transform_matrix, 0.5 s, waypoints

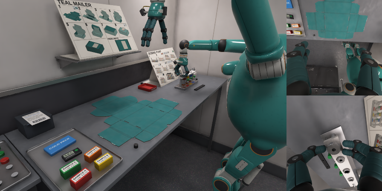R 522 -167 101, 1 -1 -100, 94 -35 1, 37, tips 0 -28 130, 12 26 130, -12 26 130. L 396 378 398, 1 1 -100, 0 -100 -1, 126, tips 0 75 145, 12 -74 147, -12 -74 147. Base. Camera -34 1007 461, 57 -72 -38, -78 -62 0
right matrix: 0.349 0.937 0.010 0.522 0.937 -0.349 -0.012 -0.167 -0.008 0.014 -1.000 0.101; gripper: 0.037; thumb: 0.000 -0.028 0.130; index: 0.012 0.026 0.130; middle: -0.012 0.026 0.130
left matrix: 1.000 0.001 0.006 0.396 0.001 -1.000 0.005 0.378 0.006 -0.005 -1.000 0.398; gripper: 0.126; thumb: 0.000 0.075 0.145; index: 0.012 -0.074 0.147; middle: -0.012 -0.074 0.147
base: 0.000 0.000 0.000

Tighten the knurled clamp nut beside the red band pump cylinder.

right matrix: -0.075 0.997 0.009 0.522 0.997 0.075 -0.014 -0.167 -0.014 0.008 -1.000 0.101; gripper: 0.023; thumb: 0.000 -0.023 0.129; index: 0.012 0.018 0.130; middle: -0.012 0.018 0.130
left matrix: 1.000 0.001 0.006 0.395 0.001 -1.000 0.005 0.378 0.006 -0.005 -1.000 0.398
